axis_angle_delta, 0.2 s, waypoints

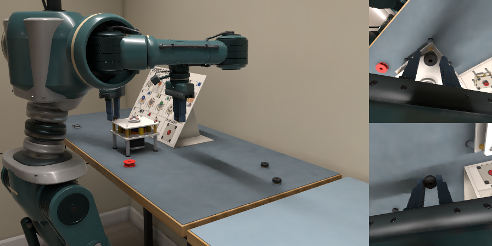R 408 -83 147, 0 0 -100, 18 98 0, 23. L 313 174 126, 0 0 -100, 89 46 0, 39. Base. Camera -480 -1050 455, 67 71 -24, 73 -69 0

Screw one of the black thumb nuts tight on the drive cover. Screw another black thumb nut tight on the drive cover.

right position: 0.0 0.0 0.0; rotation: -0.15 0.41 0.90 0.3; gripper: 1.2
left position: 0.0 0.1 0.0; rotation: 0.00 0.00 1.00 11.5
base: 0.0 0.0 0.0
